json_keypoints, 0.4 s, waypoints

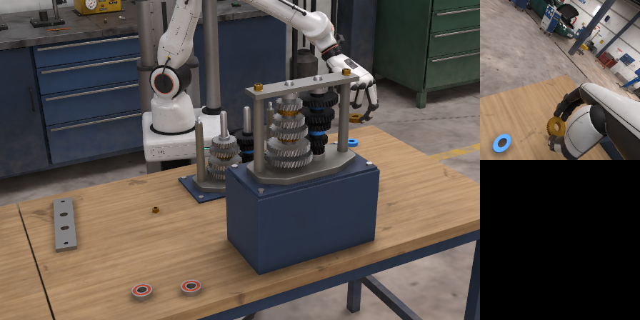R 376 558 952, 1 0 -100, 74 67 1, 42, tips 21 33 176, 34 96 178, 9 97 178, -14 61 80, -31 59 72. Base. Camera 2159 -73 1676, -90 13 -43, 16 99 -2
{"arm": {"points": [374.9, 557.9, 1072.2, 352.5, 537.7, 951.9, 398.7, 579.2, 952.4], "thumb": [21.2, 33.2, 176.4], "index": [33.8, 95.9, 177.6], "middle": [9.1, 97.2, 177.8], "ring": [-14.3, 61.2, 79.7], "little": [-30.9, 59.0, 72.3]}, "base": [0.0, 0.0, 0.000]}

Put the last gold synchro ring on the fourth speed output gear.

{"arm": {"points": [395.4, 433.3, 1174.3, 378.5, 416.0, 1054.3, 412.0, 450.2, 1054.3], "thumb": [24.6, 69.8, 165.3], "index": [31.5, 78.1, 172.6], "middle": [8.4, 79.2, 171.4], "ring": [-14.7, 60.9, 79.7], "little": [-30.1, 58.5, 72.8]}, "base": [0.1, 0.0, 0.000]}
